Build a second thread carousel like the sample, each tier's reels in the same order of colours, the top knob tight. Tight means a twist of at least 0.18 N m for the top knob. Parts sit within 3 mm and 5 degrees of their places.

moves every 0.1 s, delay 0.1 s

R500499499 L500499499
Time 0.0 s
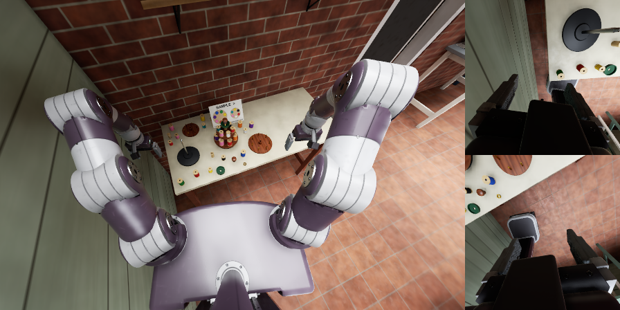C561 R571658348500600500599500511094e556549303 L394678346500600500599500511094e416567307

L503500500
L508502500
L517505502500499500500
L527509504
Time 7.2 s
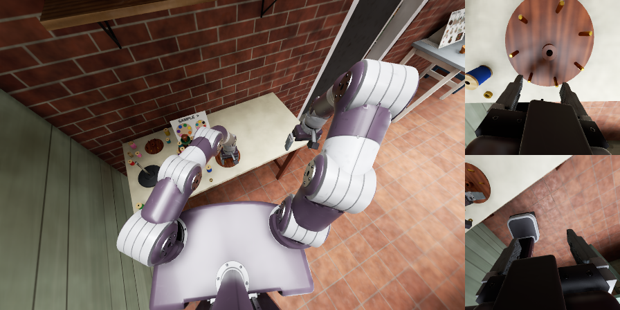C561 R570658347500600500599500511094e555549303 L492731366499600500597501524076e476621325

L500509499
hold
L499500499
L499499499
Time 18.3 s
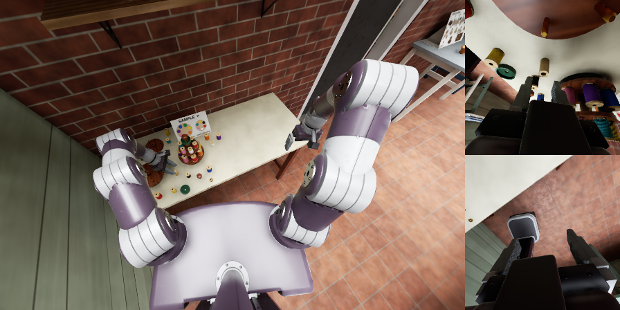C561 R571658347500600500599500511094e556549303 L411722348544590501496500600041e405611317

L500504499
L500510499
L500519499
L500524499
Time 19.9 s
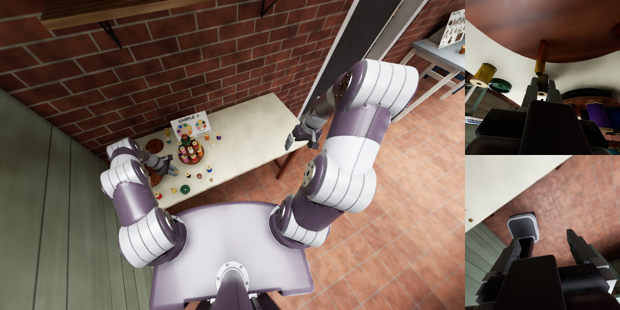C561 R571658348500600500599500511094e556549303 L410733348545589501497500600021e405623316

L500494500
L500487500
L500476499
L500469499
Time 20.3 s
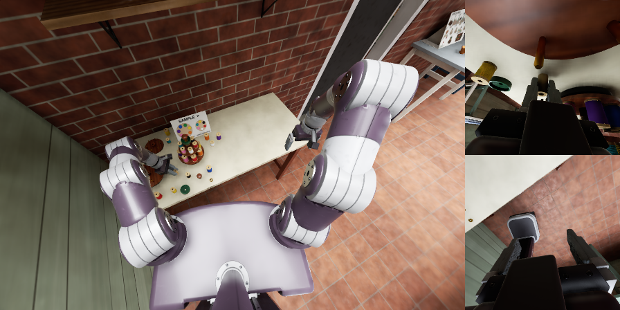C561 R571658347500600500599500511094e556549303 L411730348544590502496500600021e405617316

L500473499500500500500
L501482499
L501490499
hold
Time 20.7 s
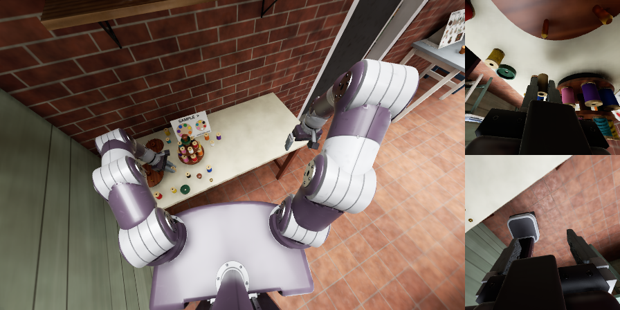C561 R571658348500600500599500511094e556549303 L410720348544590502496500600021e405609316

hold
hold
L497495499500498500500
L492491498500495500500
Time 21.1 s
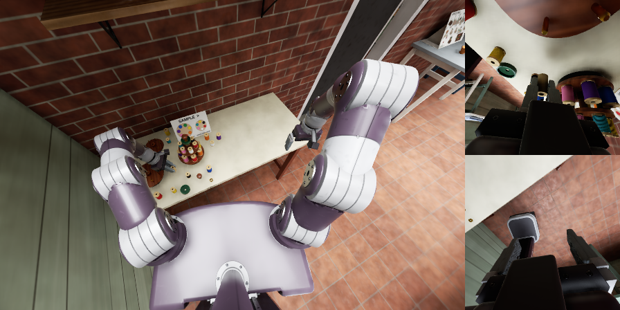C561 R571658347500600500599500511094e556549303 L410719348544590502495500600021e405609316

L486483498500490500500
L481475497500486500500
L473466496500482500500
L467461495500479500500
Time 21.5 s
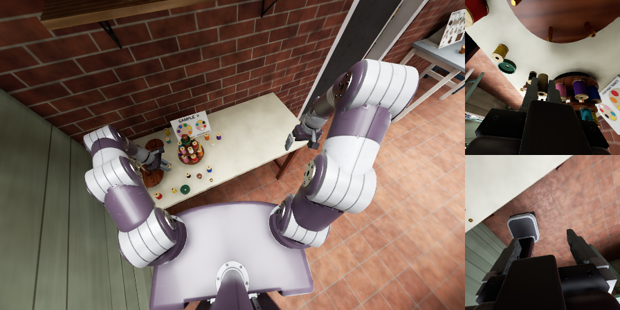C561 R571658347500600500599500511094e556549303 L401709347543590511475499597021e400599311

L464458496500477500500
L463457496500476499500
L464457496500476499500
L466458496499477500500
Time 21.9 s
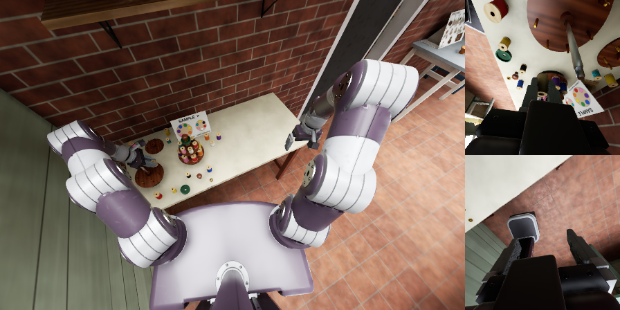C561 R571658348500600500599500511094e556549303 L388694346538589524447499585021e395585301

L468461497499479500500
L471468498500482500500
L477481497500486500500
L484493497500490500500
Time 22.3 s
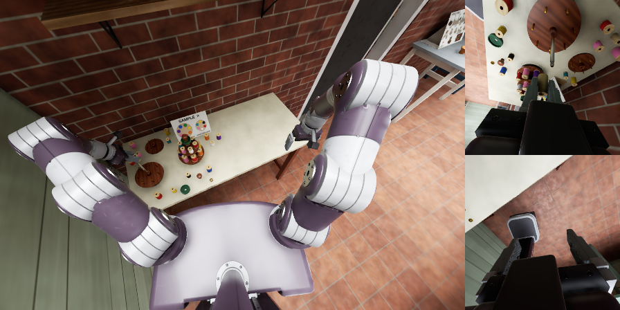C561 R571658348500600500599500511094e556549304 L374679345529590534424500565021e394576295

L491502498500494500500
L496507499
L500505499
hold
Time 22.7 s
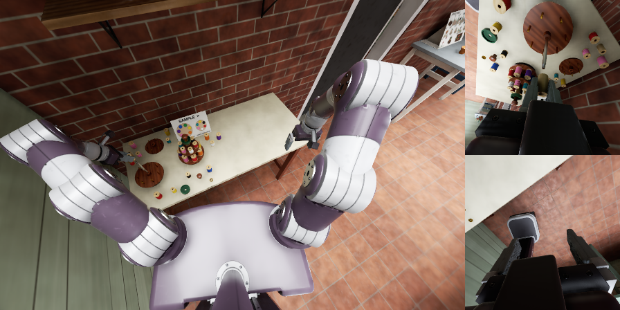C561 R571658348500600500599500511094e556549303 L371680344527590536420500559021e393578294

hold
L501499499
L501500499
L501507499
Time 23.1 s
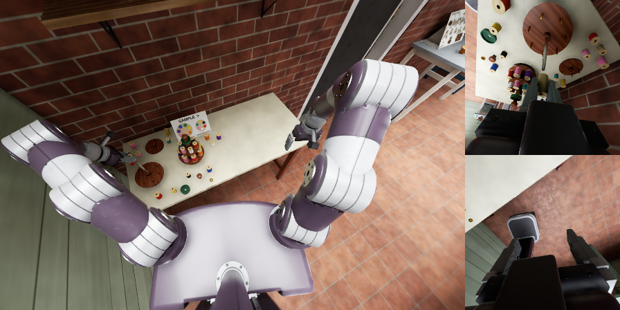C561 R571658348500600500599500511094e556549303 L371680344527590536420500560021e393578295

L502514499
L502513499
L501507499
L501504499
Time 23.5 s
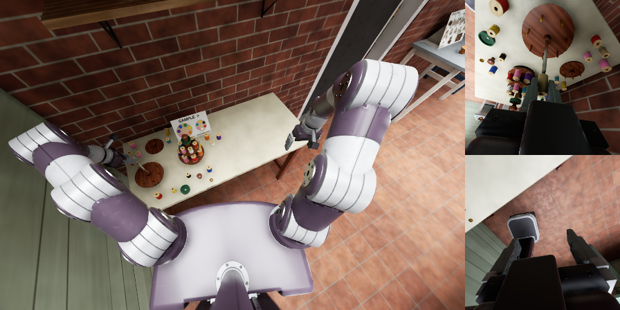C561 R571658348500600500599500511094e556549303 L371686344527590536420500560021e392582295

L501503499
hold
hold
hold
L501505499
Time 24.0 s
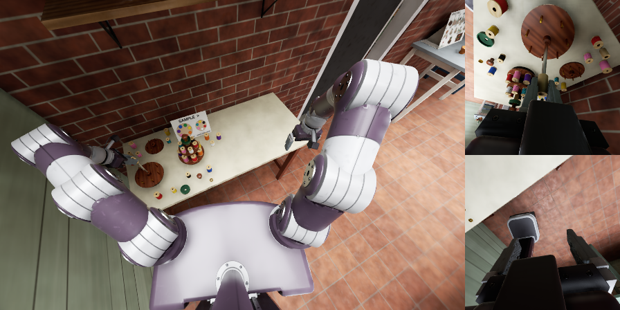C561 R571658348500600500599500511094e556549303 L371687344527590536420500560021e391582296

L501513499
L501523499
L501530499
L501534500
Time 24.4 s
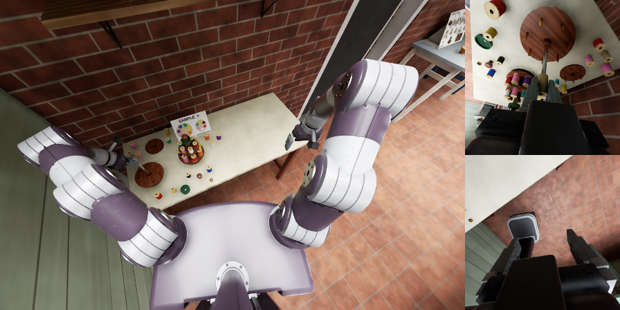C561 R571658348500600500599500511094e556549303 L371694344527590535420501560021e389590297

L501535500501499501500
L501535499
L500534498
L500527498
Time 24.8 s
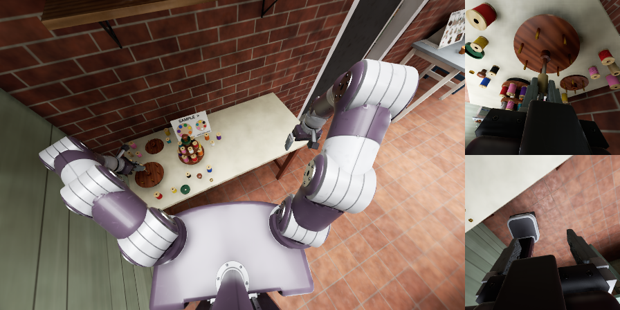C561 R571658348500600500599500511094e556549303 L371712344527589536420500559021e387603299

L500519499
L501514499
L501510498500500501514
L501505498500500500511
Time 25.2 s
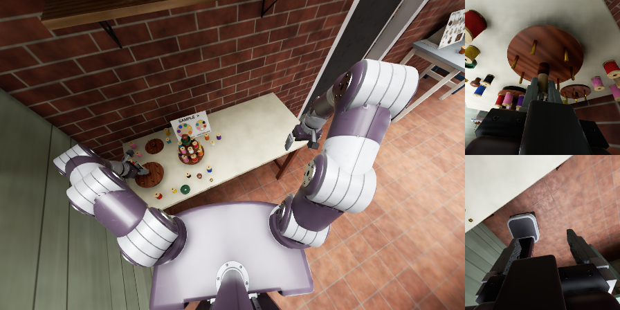C561 R571658348500600500599500511094e556549303 L371719344526590536419500559022e387609299

L501501499500500500500
L500499499
L500498499
L500494499
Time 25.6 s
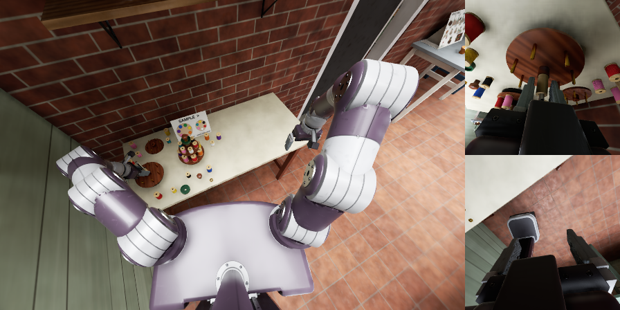C561 R571658348500600500599500511094e556549303 L371719344526590536419500559032e387610299

L500489499
L499482498
L495479495499502501505
L487485485497504503500
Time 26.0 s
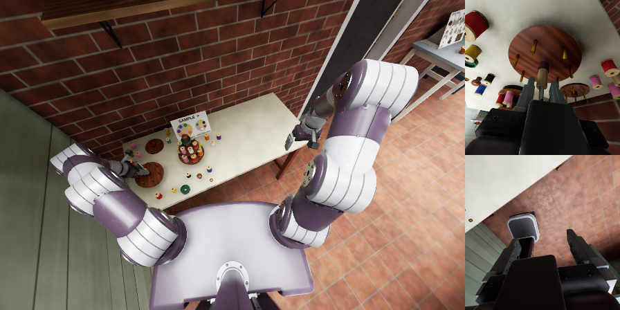C561 R571658348500600500599500511094e556549303 L370713343526590535420499560037e387604298

L477494475495506504504
L468499466493508505500
L465501459492509507508
L471503453491511509500
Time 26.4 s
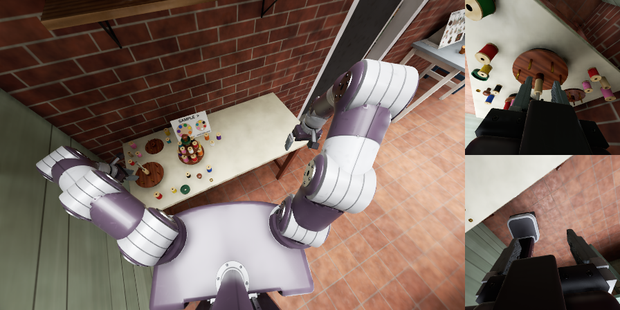C561 R571658348500600500599500511094e556549303 L358712330522594525427499568049e382603292

L483504449490512510500
L504506449490512511500
L523508453491512511500
L533508459492510510500
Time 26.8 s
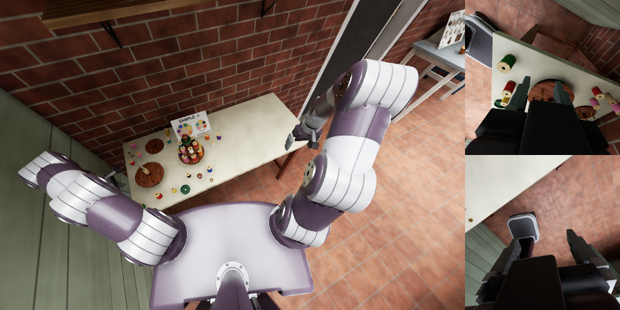C561 R571658348500600500599500511094e556549304 L359715307509599508442499581049e382597288

L536507464493509509500
L531508472495507507500
L524510480496505505500
L514510488497503502500
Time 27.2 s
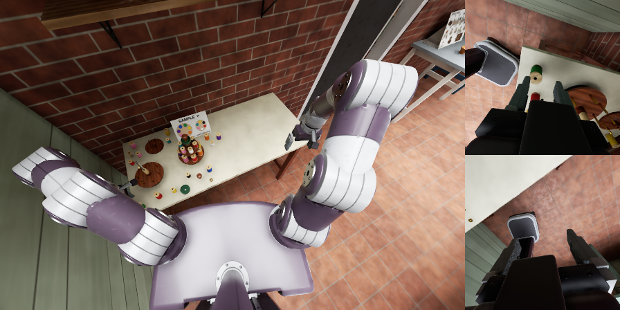C561 R571658348500600500599500511094e556549304 L371719297500600501449499586049e385594288

L506509496
L502505499
L501501499
hold
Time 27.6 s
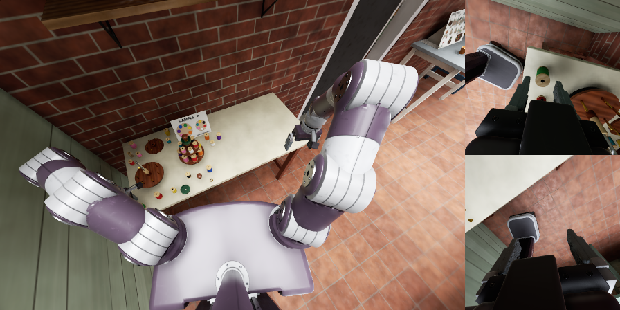C561 R571658348500600500599500511094e556549304 L371721296500600500450500587049e385596289

hold
hold
hold
L500503500
L500507500
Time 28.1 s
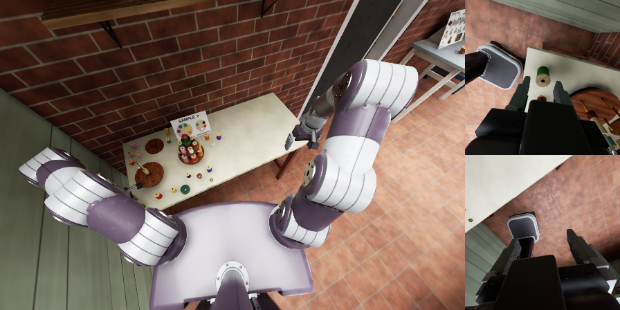C561 R571658348500600500599500511094e556549304 L371722297500600500450500587049e385597289

L501513500
L502517501e496516504
L502516500e496515504
L500510500e497510502
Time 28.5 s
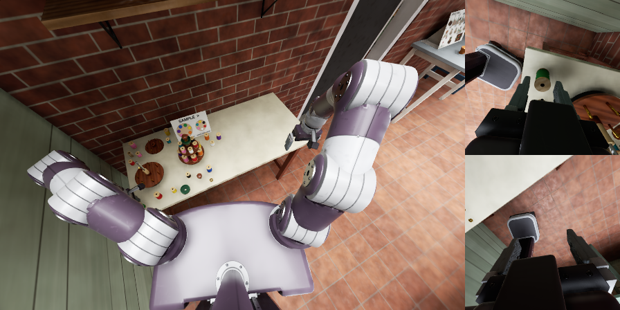C561 R571658348500600500599500511094e556549304 L372729297500600500450500587049e383603290

L500504499
hold
L501499499
L501499500501500500481
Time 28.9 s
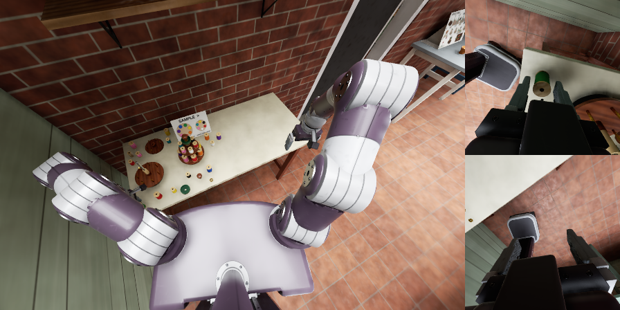C561 R571658348500600500599500511094e556549304 L372730297500600500450500587049e383604290

hold
hold
hold
L500499499500500500490
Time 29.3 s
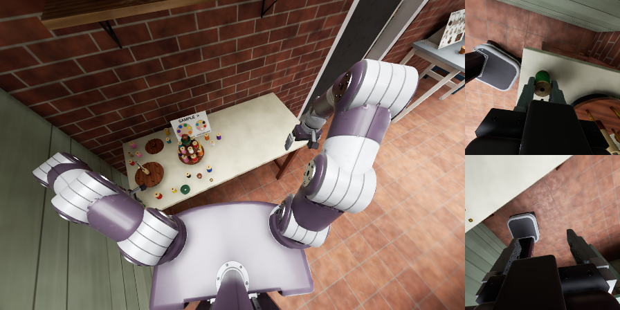C561 R571658348500600500599500511094e556549304 L372730297500600500450500587031e383604290

hold
L501498500
L501493499
L501486499
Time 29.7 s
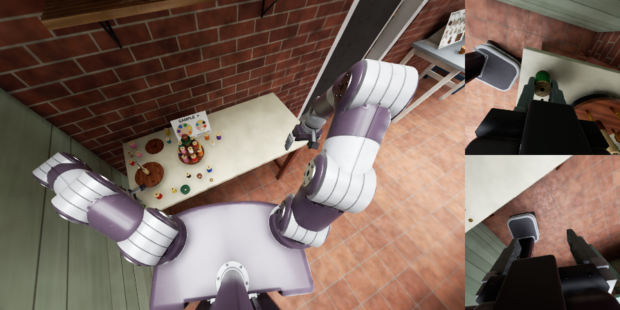C561 R571658348500600500599500511094e556549304 L372729297500600500450500587031e383603290

L500476499
L500468500
L500472500
L501481499
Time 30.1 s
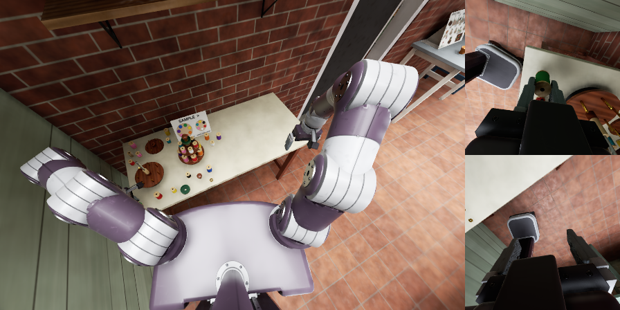C561 R571658348500600500599500511094e556549304 L371718298500600501450499587031e385593289

L501491499
hold
hold
hold
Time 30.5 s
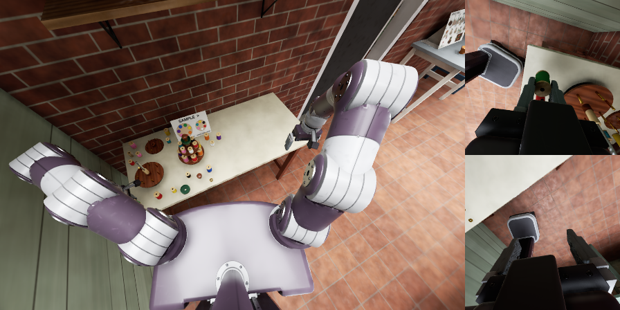C561 R571658348500600500599500511094e556549304 L371716297500600500450500587031e385591289

L502497503500501501500
L504495509500502501500
L507491518500504500500
L510487527500507500500
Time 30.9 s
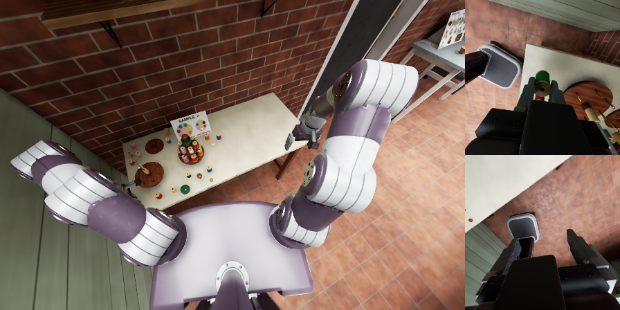C561 R571658348500600500599500511094e556549304 L373714302499600500453500588031e388589292

L514484535500509500500
L516482542500510499500
L517484548501511499500
L517488551501511500500
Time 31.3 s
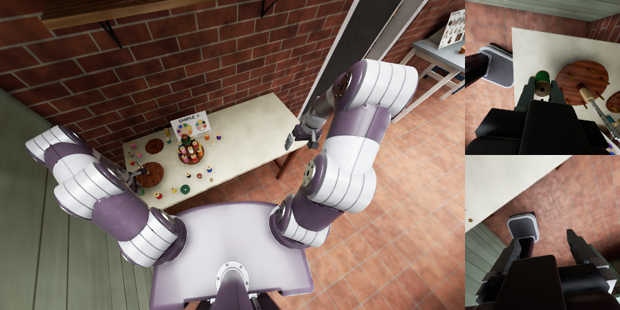C561 R571658348500600500599500511094e556549303 L379708319500600500466500594031e397585302

L517493551501510500500
L516496548501510499500
L514499540501509499500
L511500530501506500500
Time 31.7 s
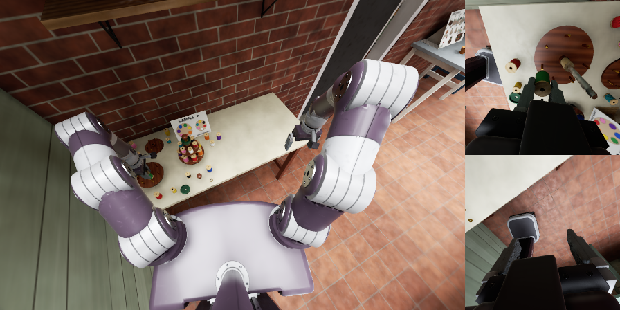C561 R571658348500600500599500511094e556549303 L385706339500600500480500598031e405588312

L507503517501504500500
L503506507
hold
hold
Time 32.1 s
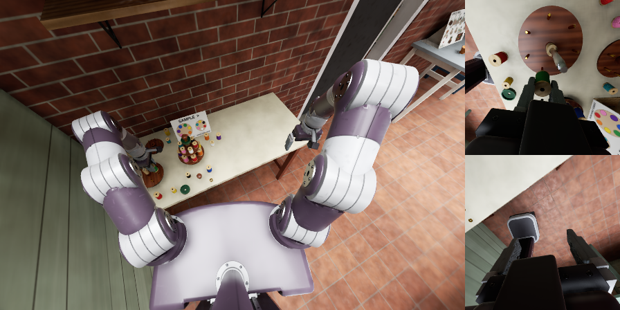C561 R571658347500600500599500511094e556549303 L387708344500600500484500599031e406591314

hold
L501499499
L501501499
L501508499
L501514498
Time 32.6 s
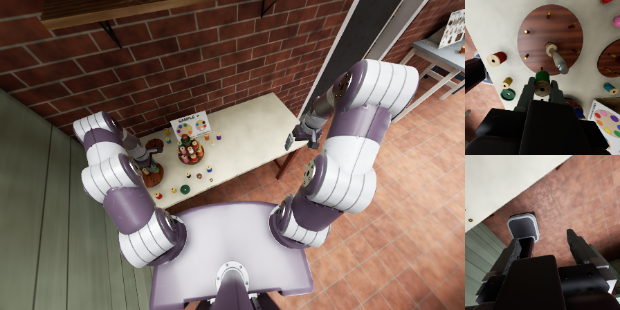C561 R571658348500600500599500511094e556549303 L387709345500600500484500599031e406592315

L501513498
L500507498
L500504498
L501504498
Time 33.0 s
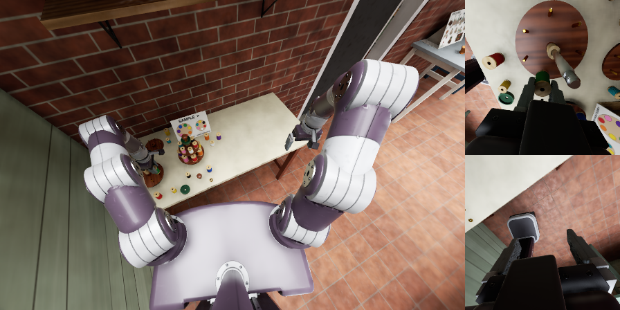C561 R571658348500600500599500511094e556549303 L387714344500600500484500599031e406595315

hold
hold
hold
L500504499
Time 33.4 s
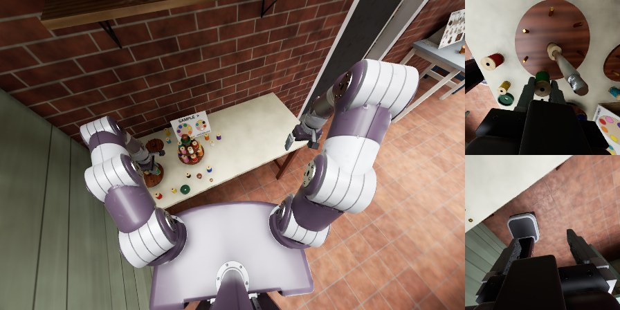C561 R571658348500600500599500511094e556549303 L387715344500600500484500599031e406596315

L500510499
L500513499
L500512499
L501510498
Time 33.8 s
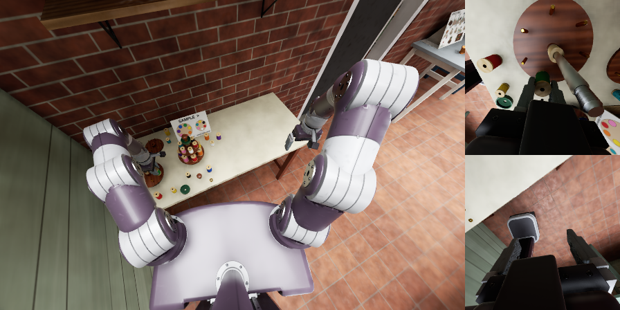C561 R571658348500600500599500511094e556549303 L387719344500600500484500599031e405601316

L501506499500500500514
L501502499500500500510
hold
hold
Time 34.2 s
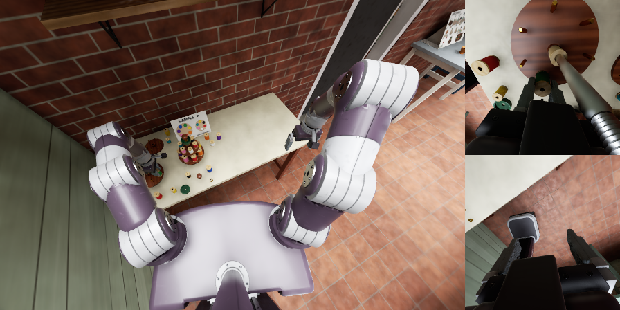C561 R571658348500600500599500511094e556549303 L387722344500600500484500599031e405603316

hold
hold
L500499499
hold
L500498499
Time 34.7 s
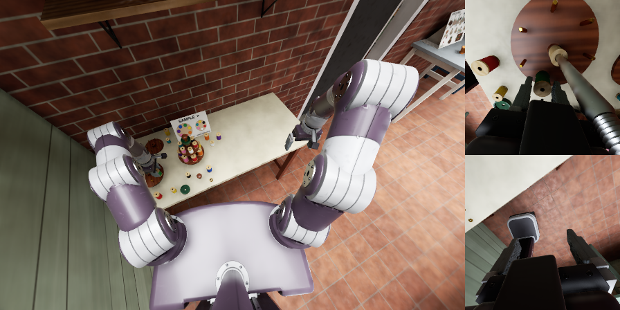C561 R571658348500600500599500511094e556549303 L387722344500600500484500599041e405603316

L500494499
L501489499
L504481500500502500500
L510475501500505500500
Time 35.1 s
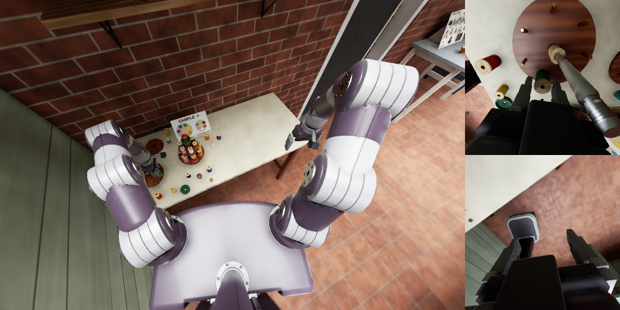C561 R571658348500600500599500511094e556549303 L388717344500600500485500599041e406598316

L523480502500511500500
L536490503500518500505
L546498504500525500500
L553502505500528500500
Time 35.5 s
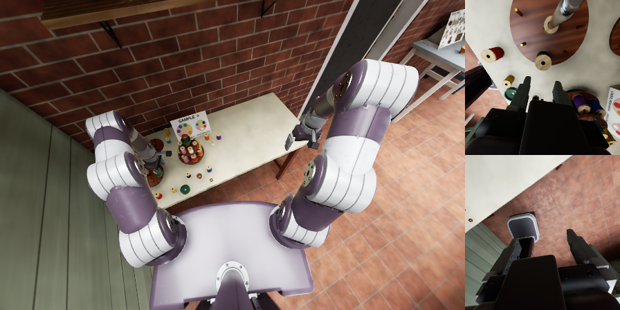C561 R571658348500600500599500511094e556549303 L404712346499600501515500599046e415591319

L555503507499529500500
L554504509499530500500
L554504509500530499500
L554504508500529499505
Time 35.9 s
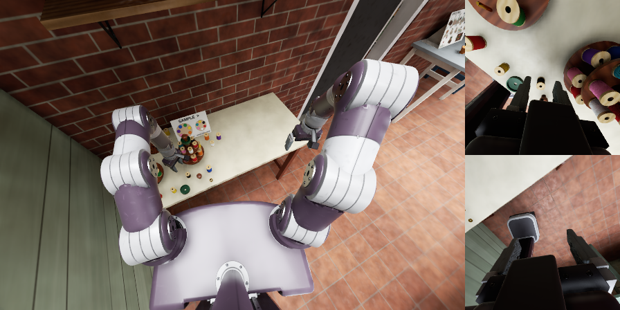C561 R570658347500600500599500511094e555549303 L424714350499600500551501586046e431592324

L554504508500529499500
L554505508500530499500
L553504507500529499497
L550504506500527499500
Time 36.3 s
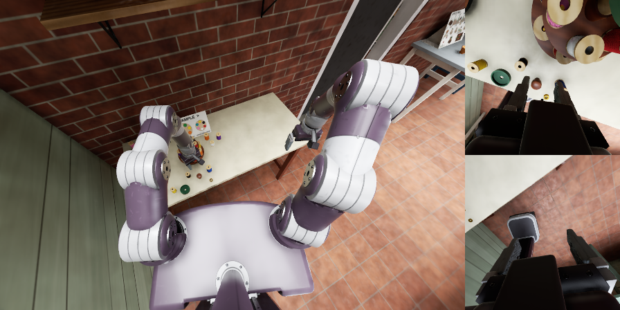C561 R570658347500600500599500511094e555549303 L447716353499600500582501557047e447594326

L540504505501522499500
L529506504501516499500
L516509502500509499500
L506510500
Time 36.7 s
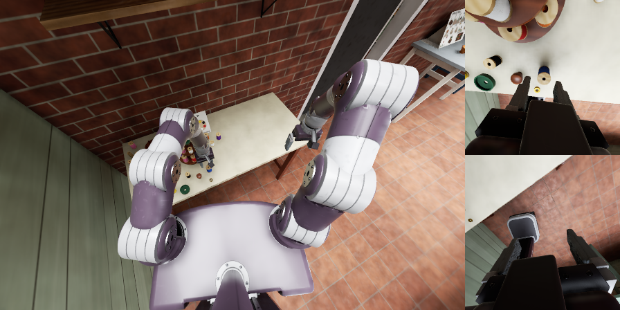C561 R570658348500600500599500511094e555549303 L460719355499600500594501534048e456598327

L500506499
L499502499
hold
hold
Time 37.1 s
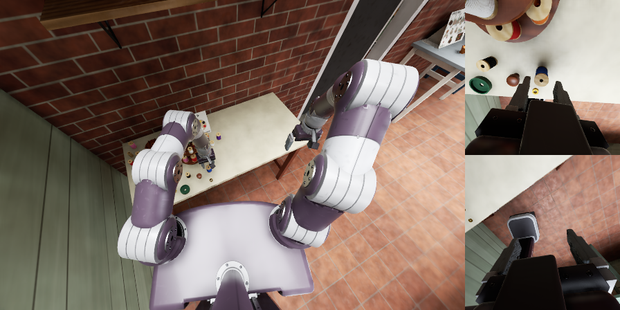C561 R570658347500600500599500511094e555549303 L460721355500600500594500534048e457599327

hold
hold
L499499499
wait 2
L499503498
L498508498
L498515498
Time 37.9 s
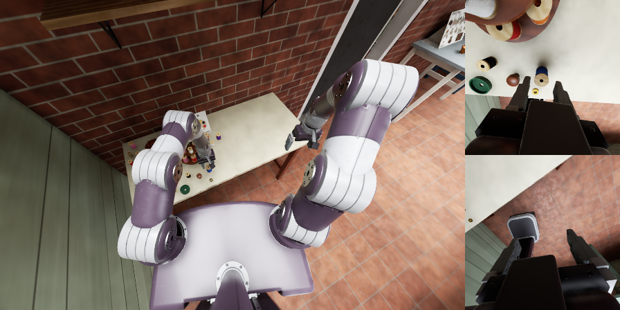C561 R570658348500600500599500511094e555549303 L460723355500600500594500534048e456601328

L499520498
L499518497
L500511497
L500505498
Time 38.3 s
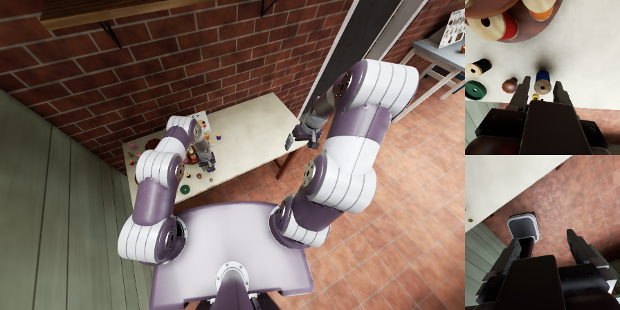C561 R570658347500600500599500511094e555549303 L460729354500600500594500534048e457608328

hold
hold
L499499499500500500482
hold
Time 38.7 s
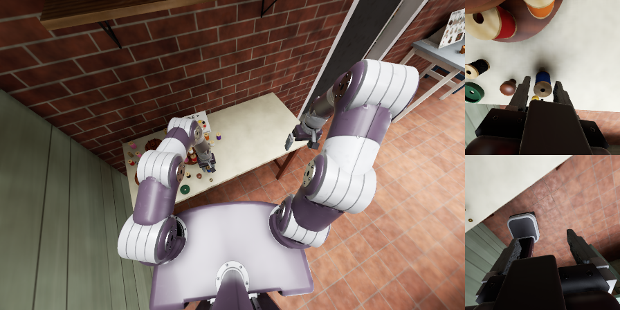C561 R570658347500600500599500511094e555549303 L460730354500600500594500534048e457608328

hold
hold
L499499499501500500490
L499499499501500500490
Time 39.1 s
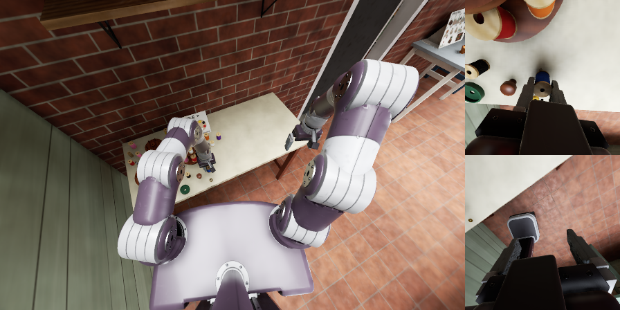C561 R570658347500600500599500511094e555549303 L460730354500600500594500534032e457608328

L499498499500500500490
L499494499
L499487499
L500477499
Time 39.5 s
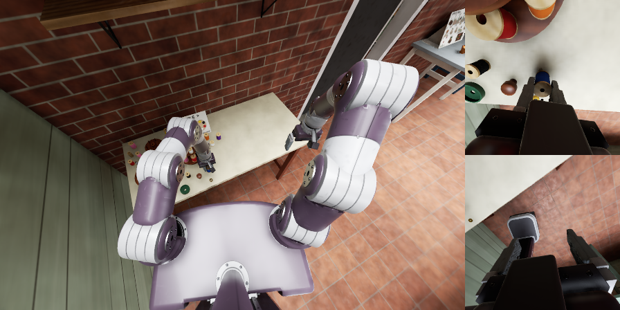C561 R570658347500600500599500511094e555549303 L460729354500600500594500534032e456606328

L500469499
L500473499
L500482499
L500491500
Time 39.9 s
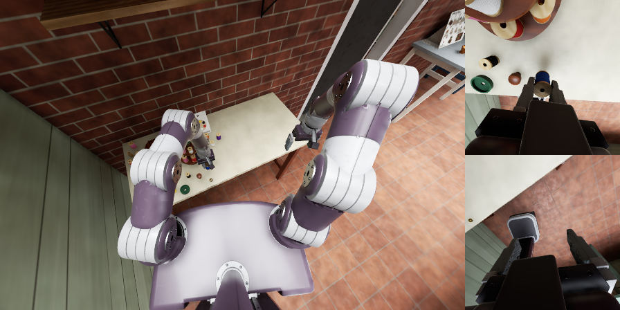C561 R570658348500600500599500511094e555549303 L460717354500600501594500534032e456596327

hold
hold
hold
L494498499500501500500
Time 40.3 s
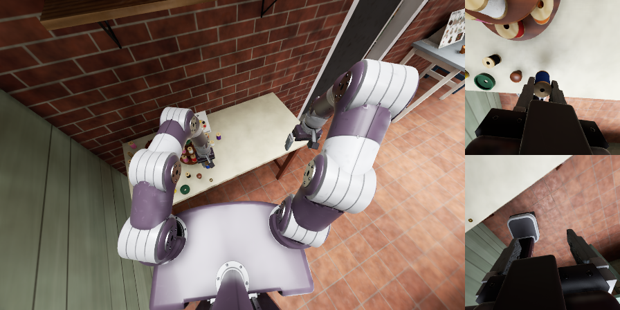C561 R570658347500600500599500511094e555549303 L460717354500600500594500534032e456595326

L486497499500502500500
L475496500500503500500
L465495500500505500500
L454493501500507500500
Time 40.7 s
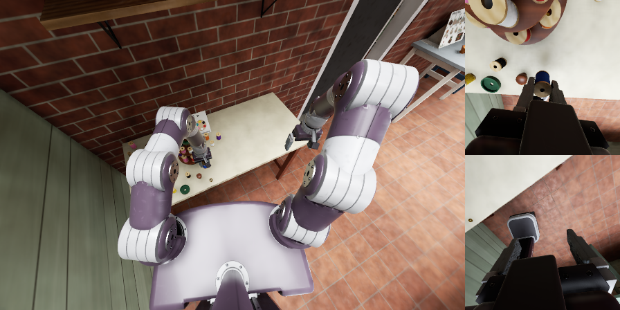C561 R570658347500600500599500511094e555549303 L452716355500600500595500531032e449594326

L445492502500508500500
L442493501500509501500
L441493500500509501500
L441492499500509501500
